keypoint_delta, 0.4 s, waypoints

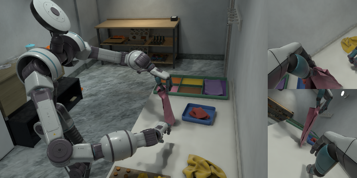R 115 945 1196, 25 89 39, 49 -46 74, 41, tips 22 28 153, 30 89 154, 6 89 154. L 155 745 1409, 19 98 -8, -91 21 36, 0, tips 23 -50 154, 31 -66 156, 6 -61 155. Base. Camera 1024, -3 45 89, 100 7 0

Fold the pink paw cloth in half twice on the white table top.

R500500501498502497503498503t500500500i500499500m500500500 L502499500500500499500500499t503465485i497525489m501510494 B500500500
